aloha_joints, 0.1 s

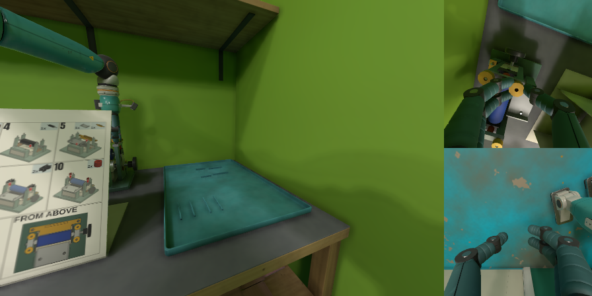R joints -1 34 -76 53 -31 -19 37, -83 -336 347, 0 0 -100, 34 94 0, 33, tips 0 -26 146, 12 24 147, -12 24 147. L joints 117 126 -112 79 -79 83 -123, 264 717 976, 1 5 -100, -11 -99 -5, 13, tips 0 16 144, 12 -14 145, -12 -15 145. Torso joints 448. Base. Head 46 11. Camera 170 67 1045, 68 70 -19, 72 -70 0
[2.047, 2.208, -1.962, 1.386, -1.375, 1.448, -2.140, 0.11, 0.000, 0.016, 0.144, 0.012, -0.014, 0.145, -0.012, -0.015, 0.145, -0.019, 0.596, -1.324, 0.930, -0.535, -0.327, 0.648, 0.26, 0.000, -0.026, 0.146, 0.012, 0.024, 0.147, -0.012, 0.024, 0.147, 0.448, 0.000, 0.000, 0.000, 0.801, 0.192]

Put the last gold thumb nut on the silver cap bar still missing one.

[2.093, 2.224, -1.987, 1.385, -1.384, 1.453, -2.590, 0.00, 0.000, -0.009, 0.131, 0.012, 0.006, 0.136, -0.012, 0.006, 0.136, -0.020, 0.594, -1.324, 0.925, -0.536, -0.325, 0.649, 0.26, 0.000, -0.026, 0.146, 0.012, 0.024, 0.147, -0.012, 0.024, 0.147, 0.449, 0.000, 0.000, 0.000, 0.801, 0.191]
